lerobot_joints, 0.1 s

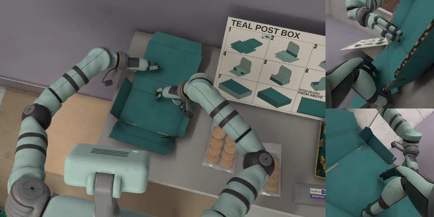R joints 83 45 -53 86 111 -77 -2, 595 -45 23, 0 -1 -100, 24 97 -1, 81, tips 13 -9 103, 17 88 105, 3 91 105. L joints 78 40 -47 61 129 -52 -65, 713 55 18, 39 -36 -85, -5 91 -41, 25, tips 14 -13 91, 13 -65 92, 5 -36 62. Torso joints 120. Base. Camera -71 -190 1413, 42 11 -90, 24 -97 0
{"right_j1.pos": 82.9, "right_j2.pos": 44.9, "right_j3.pos": -53.0, "right_j4.pos": 86.1, "right_j5.pos": 111.4, "right_j6.pos": -76.8, "right_j7.pos": -2.3, "right_grip.pos": 100, "right_thumb_x.pos": 12.9, "right_thumb_y.pos": -9.2, "right_thumb_z.pos": 103.5, "right_index_x.pos": 17.5, "right_index_y.pos": 87.8, "right_index_z.pos": 104.5, "right_middle_x.pos": 3.0, "right_middle_y.pos": 91.3, "right_middle_z.pos": 105.1, "left_j1.pos": 78.0, "left_j2.pos": 39.5, "left_j3.pos": -47.2, "left_j4.pos": 61.5, "left_j5.pos": 128.6, "left_j6.pos": -51.9, "left_j7.pos": -65.0, "left_grip.pos": 31, "left_thumb_x.pos": 14.0, "left_thumb_y.pos": -13.0, "left_thumb_z.pos": 90.6, "left_index_x.pos": 13.2, "left_index_y.pos": -65.3, "left_index_z.pos": 91.5, "left_middle_x.pos": 5.1, "left_middle_y.pos": -36.5, "left_middle_z.pos": 62.4, "t1.pos": 120.1, "forward.pos": 0.0, "left.pos": 0.0, "turn_left.pos": 0.0}

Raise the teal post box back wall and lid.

{"right_j1.pos": 90.5, "right_j2.pos": 46.6, "right_j3.pos": -57.4, "right_j4.pos": 86.9, "right_j5.pos": 117.1, "right_j6.pos": -86.9, "right_j7.pos": 5.6, "right_grip.pos": 100, "right_thumb_x.pos": 13.2, "right_thumb_y.pos": -10.3, "right_thumb_z.pos": 103.2, "right_index_x.pos": 17.3, "right_index_y.pos": 88.2, "right_index_z.pos": 104.4, "right_middle_x.pos": 3.0, "right_middle_y.pos": 89.5, "right_middle_z.pos": 105.2, "left_j1.pos": 77.8, "left_j2.pos": 39.6, "left_j3.pos": -47.3, "left_j4.pos": 61.6, "left_j5.pos": 128.5, "left_j6.pos": -51.8, "left_j7.pos": -65.0, "left_grip.pos": 31, "left_thumb_x.pos": 14.3, "left_thumb_y.pos": -13.8, "left_thumb_z.pos": 90.1, "left_index_x.pos": 13.2, "left_index_y.pos": -65.2, "left_index_z.pos": 91.5, "left_middle_x.pos": 5.2, "left_middle_y.pos": -36.4, "left_middle_z.pos": 62.8, "t1.pos": 120.5, "forward.pos": 0.0, "left.pos": 0.1, "turn_left.pos": 0.0}
